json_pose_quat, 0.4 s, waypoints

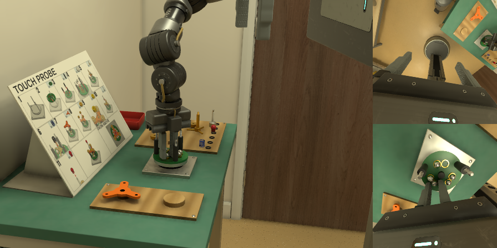R 439 -286 45, 0 0 -100, -95 -32 0, 19. L 366 128 452, 0 0 -100, 0 -100 0, 110. Camera 638 967 592, -18 -92 -34, -98 18 3
{"right": {"position": [0.439, -0.286, 0.045], "rotation": [0.001, 0.813, -0.582, -0.001], "gripper": 0.019}, "left": {"position": [0.366, 0.128, 0.452], "rotation": [0.000, 1.000, 0.000, 0.000], "gripper": 0.110}}

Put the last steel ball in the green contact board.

{"right": {"position": [0.435, -0.298, 0.117], "rotation": [0.000, 0.813, -0.582, 0.000]}, "left": {"position": [0.365, 0.128, 0.452], "rotation": [0.000, 1.000, 0.003, 0.000]}}
